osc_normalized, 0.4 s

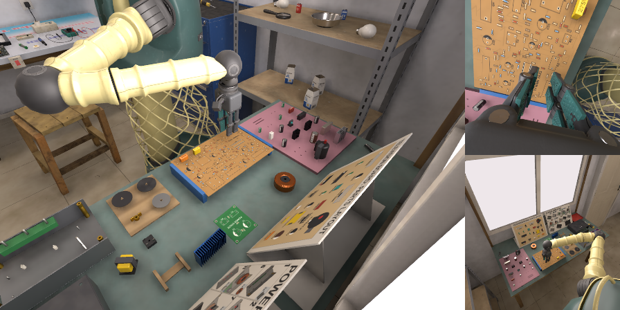R 453 -463 88, 0 -1 -100, -84 54 0, 25. Base. Camera 644 -1177 629, -18 71 -68, 97 24 0

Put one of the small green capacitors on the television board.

[0.349, 0.380, -0.003, -0.001, -0.005, 0.000, 0.46, 0.000, 0.000, 0.000]
